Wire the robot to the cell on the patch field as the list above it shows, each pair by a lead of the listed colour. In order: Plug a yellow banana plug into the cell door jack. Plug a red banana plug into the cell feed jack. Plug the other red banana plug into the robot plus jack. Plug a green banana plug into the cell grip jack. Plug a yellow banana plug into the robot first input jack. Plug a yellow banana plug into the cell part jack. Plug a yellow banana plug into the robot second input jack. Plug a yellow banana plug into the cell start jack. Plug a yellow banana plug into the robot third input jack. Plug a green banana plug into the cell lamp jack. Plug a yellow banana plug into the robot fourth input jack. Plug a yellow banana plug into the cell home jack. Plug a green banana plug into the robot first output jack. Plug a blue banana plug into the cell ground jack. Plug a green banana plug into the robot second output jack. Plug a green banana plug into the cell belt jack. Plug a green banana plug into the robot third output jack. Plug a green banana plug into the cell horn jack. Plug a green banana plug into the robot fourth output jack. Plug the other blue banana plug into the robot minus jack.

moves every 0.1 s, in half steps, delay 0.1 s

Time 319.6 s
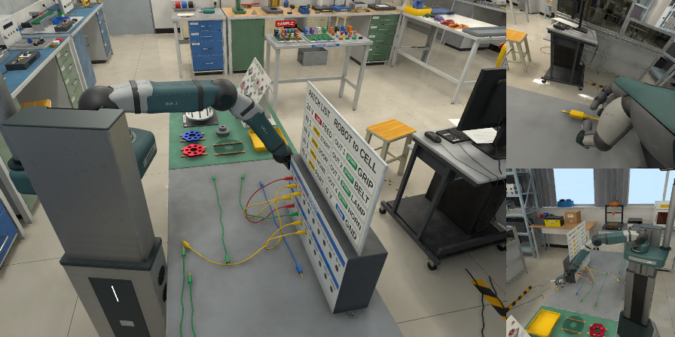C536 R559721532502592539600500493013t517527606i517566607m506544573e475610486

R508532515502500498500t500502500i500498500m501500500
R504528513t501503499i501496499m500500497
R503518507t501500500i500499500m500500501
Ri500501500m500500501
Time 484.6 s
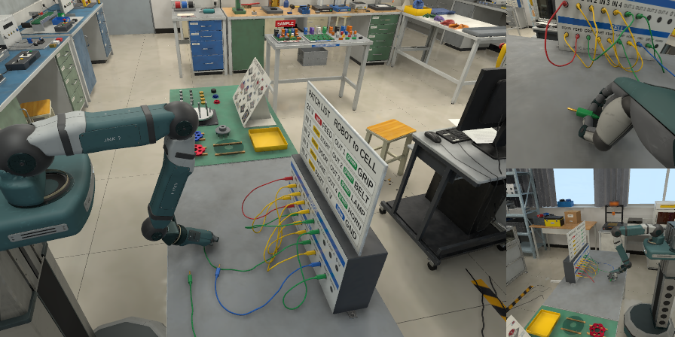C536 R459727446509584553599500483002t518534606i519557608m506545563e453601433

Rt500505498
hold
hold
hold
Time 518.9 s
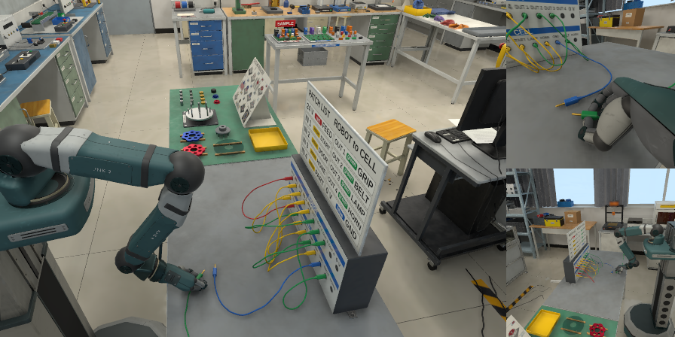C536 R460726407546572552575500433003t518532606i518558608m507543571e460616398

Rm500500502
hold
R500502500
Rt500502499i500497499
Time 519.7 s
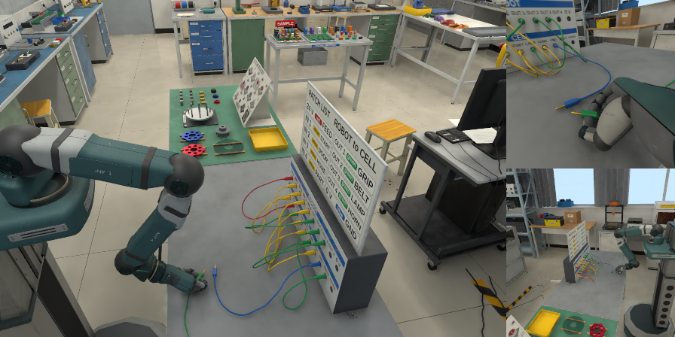C536 R460726407548570553574501433002t518533606i518557608m507543569e460617398

Rm500500497
Rm500500497
Rt501511494m500500497
hold
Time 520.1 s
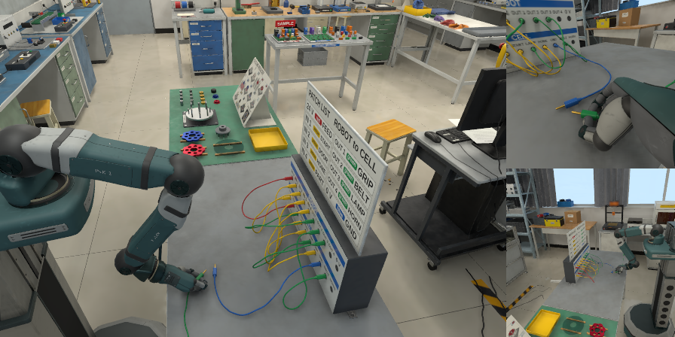C536 R460726407547570553574501433001t518534606i518557608m507543566e460617398

R500498500
R500488500502502498500i502489494m500501498
R498472500508504497500
R498456500512508498500
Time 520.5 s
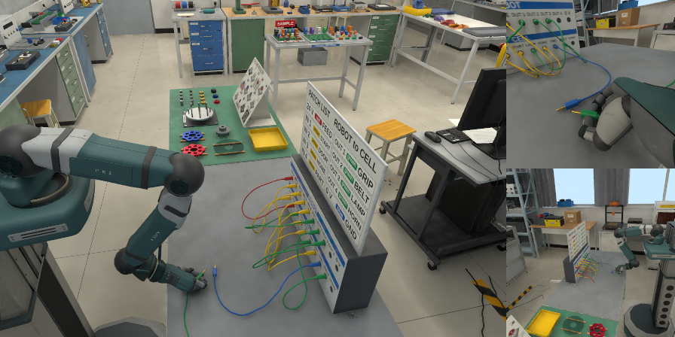C536 R460724407549569554573501432002t518534606i518557608m507544563e460615398

R498444498517510496500
R500444498517512496500
R500456498515508496500
R502472500508506497500
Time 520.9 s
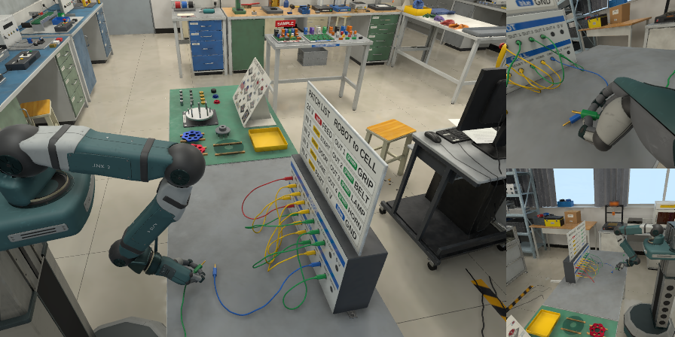C536 R460713407554562557568507427002t518534606i518557608m507544563e461608397

hold
hold
hold
R508480515512502500500
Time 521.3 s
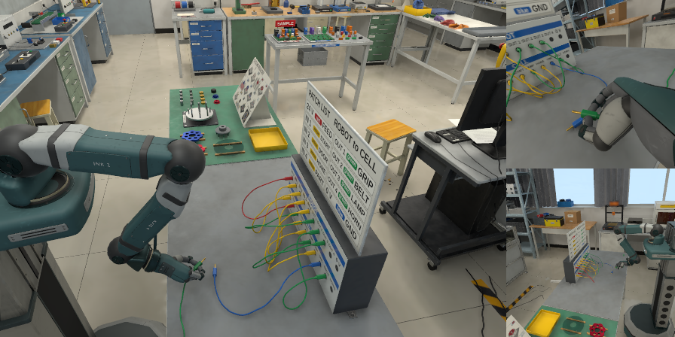C536 R460712407555561557567508427002t518534606i518557608m507544563e461607397

R518458531524504502500
R529434551538506504500
R537420562546508505500
R542408571553510508500
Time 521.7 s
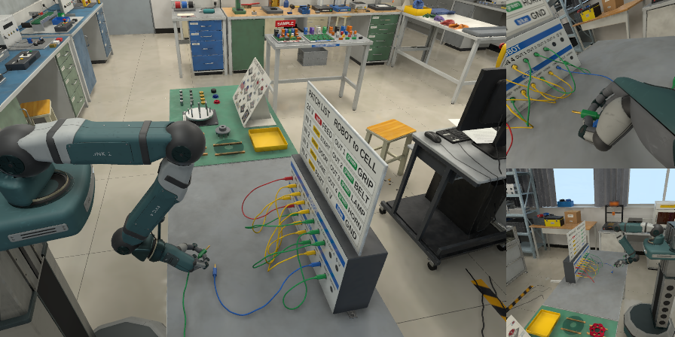C536 R465699416557547568564527428002t518534606i518557608m507544563e460593407

R545402577555512510500
R547398580553512514500
R547392580550512519500
R541388579547512525500
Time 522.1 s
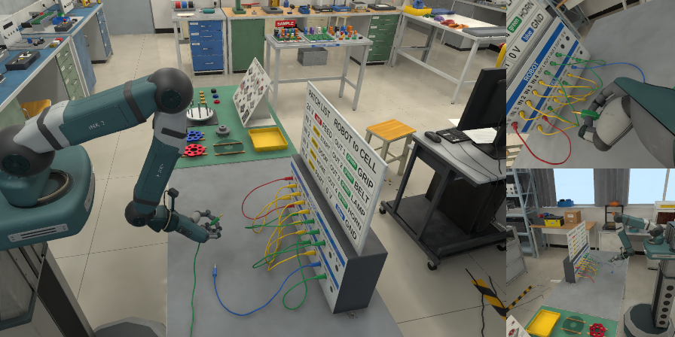C536 R475678432560526576553558438002t518534606i518557608m507544563e451565418

R532386582542514528500
R520386582540514532500
R506384580535516536500
R491380574533518539500
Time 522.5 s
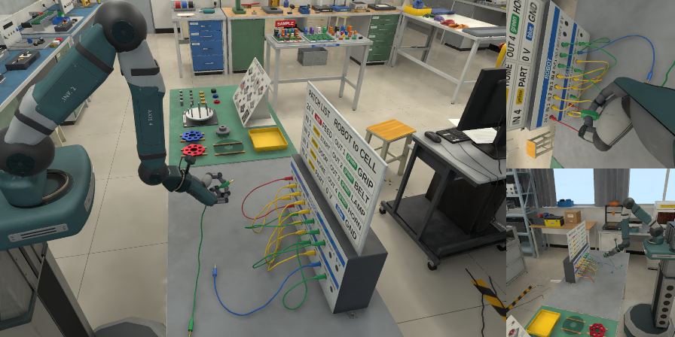C536 R480654448564517575532583454002t518534606i519557608m507544563e426535419

R480376568529518539500
R472378565526514532500
R473388563521508519500
R478408566516494498500
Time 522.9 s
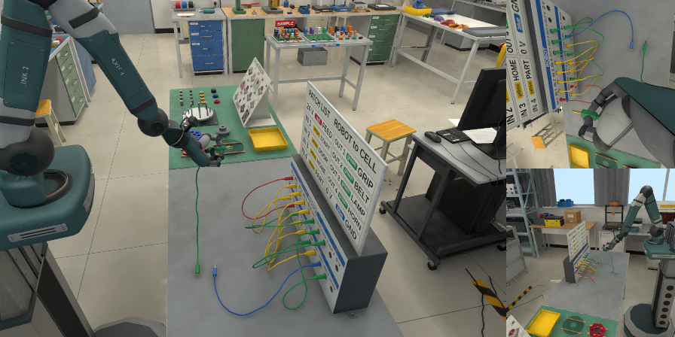C536 R476630460568518571508595469002t518534606i519557608m507544563e397519410

R484428566511480477500
R497448564508474461500
R505460561505472450500
R515468549504476446500
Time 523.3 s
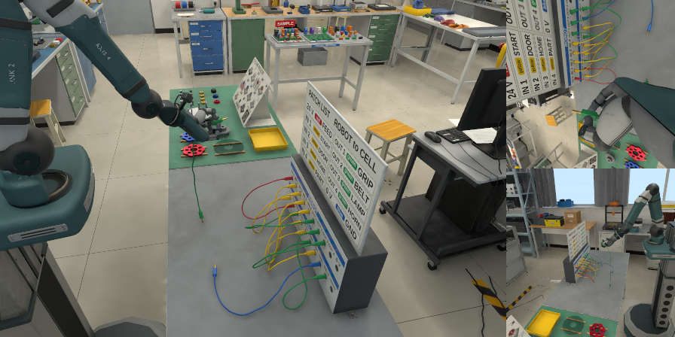C536 R474617473558499582534591477002t518534606i519557608m507544563e395518410

R524472532504484448500
R537488485501500464500
R549504441501514480500
R554514411501522492500
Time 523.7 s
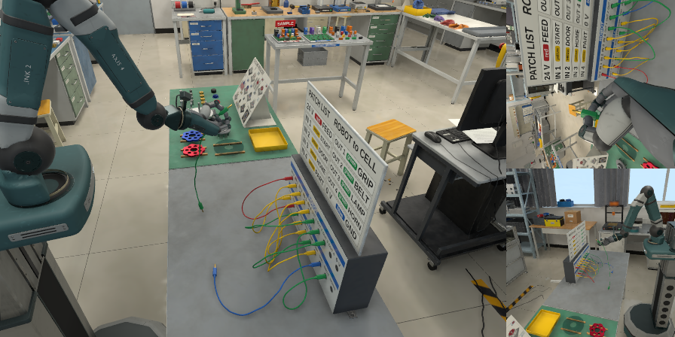C536 R481613472553484583557580479002t518534606i519557608m507544563e403521415

R551518400500524498500
R550518396500526500500
R552516396500526500500
R553516399500526500500
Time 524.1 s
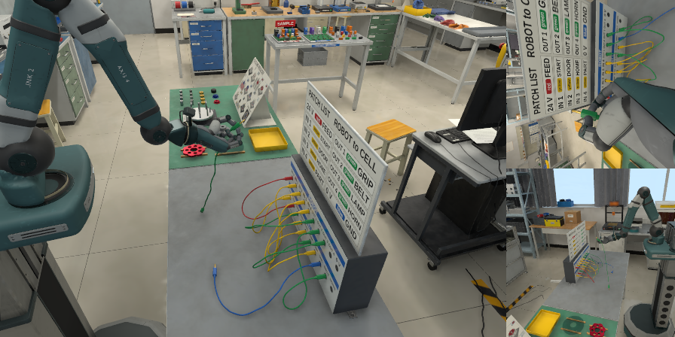C536 R491617452566483573553579470002t518534606i519557608m507544563e409523411

R555520399500526500500
R554520397500526502500
R552522396500526502500
R551526398499524504500
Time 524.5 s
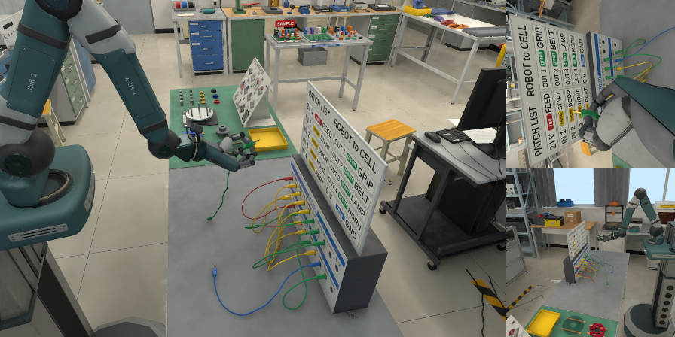C536 R502620433578484560547579461002t518534606i519557608m507544563e416526407

R553540401497524508500
R556560409494520515500
R557578415491516523500
R557594417488514529500
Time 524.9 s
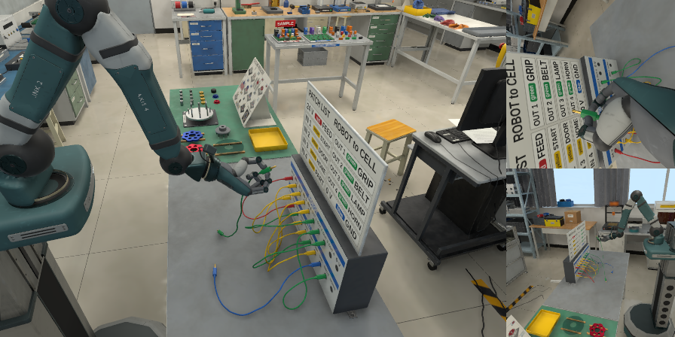C536 R513632415586493550534581452002t518534606i519557608m507544563e426531402

R554602419487512532500
R546610424485508532500
R537614429483504532500
R530618436478496529500
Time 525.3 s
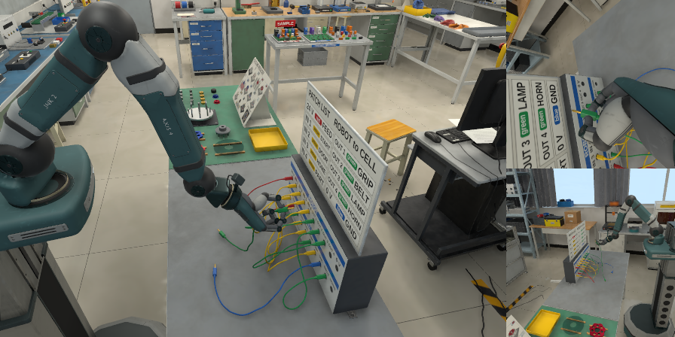C536 R523655401588517544514580442002t518534606i519557608m507544563e439543396

R527620441472488524500
R522626447469482522500
R517628452469478522500
R517626456469474522500
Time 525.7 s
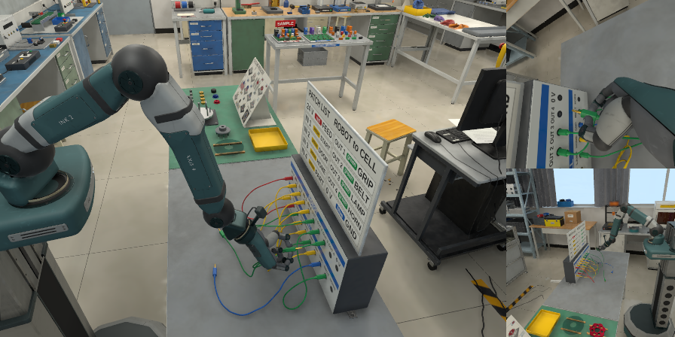C536 R527681391578540548510569428002t518534606i519557608m507544563e451560391

R521622457470474522500
R536608465477476519500
R550592475482480515500
R562566491488484510500
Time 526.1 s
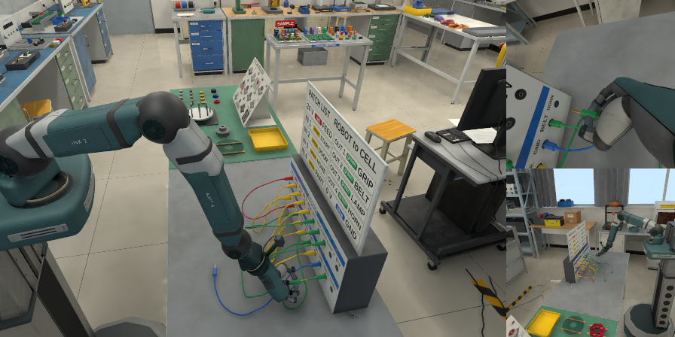C536 R534704385563558552514557419002t518534606i519557608m507544563e458579386

R566540502495490507500
R558520506
R542512504500498502500
R524506502500498500500
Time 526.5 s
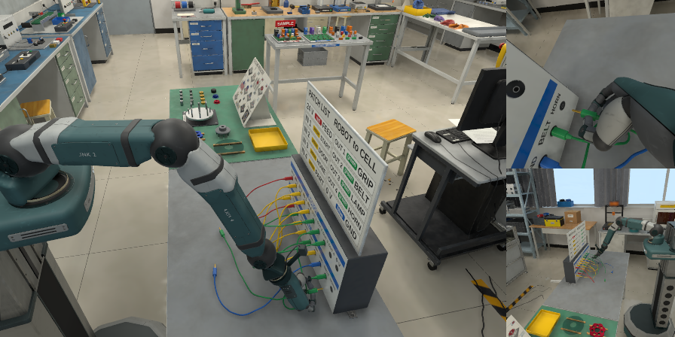C536 R545711386558561554516556419002t518534606i519557608m507544563e460590387

R512504500
hold
hold
hold
R505500497499500492500t501513493i503486491m500501500
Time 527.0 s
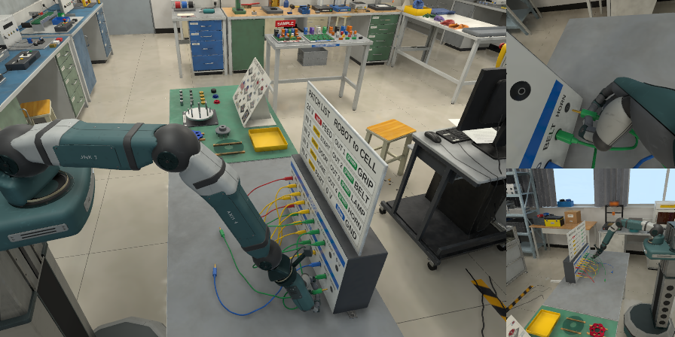C536 R547711386558561554517556419002t518534606i519557608m507544563e461592387

R507500497498500484500t501514493
R507500497498500484500i503485491
R506498499498500488500
R506500501
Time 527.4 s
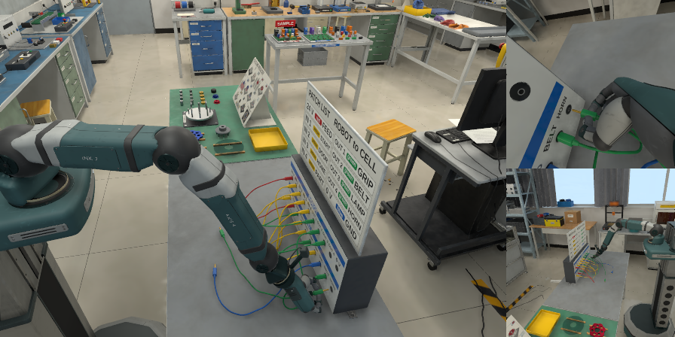C536 R548711385563556553522553418002t518534606i519557608m507545563e461593387

R506504501
R506506501
R506508501
R504508501500500500500
